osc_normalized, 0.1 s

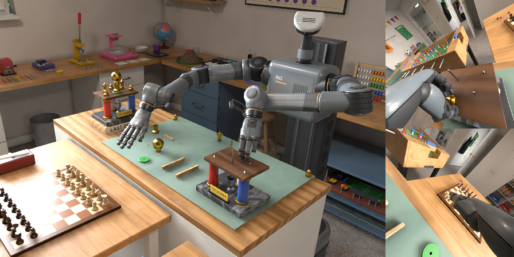R 735 -318 121, 0 0 -100, 97 25 0, 29, tips 59 103 74, 33 143 96, 6 153 101, -22 144 97. L 565 104 176, 3 0 -100, -81 -59 -2, 25, tips 17 -24 124, 25 -66 125, 6 -67 125, -13 -40 66. Base. Camera 1521 832 799, -63 -67 -40, -73 68 2

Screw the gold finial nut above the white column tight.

[0.000, 0.000, 0.000, 0.000, 0.000, 0.000, 0.41, 0.000, 0.000, 0.000, 0.000, 0.000, 0.000, 0.000, 0.000, 0.000, 0.000, 0.000, 0.000, 0.002, -0.001, -0.001, -0.003, -0.005, 0.045, 0.61, 0.000, 0.012, -0.001, -0.002, 0.017, 0.000, 0.000, 0.014, 0.000, 0.000, 0.000, 0.000, 0.000, 0.000, 0.000]
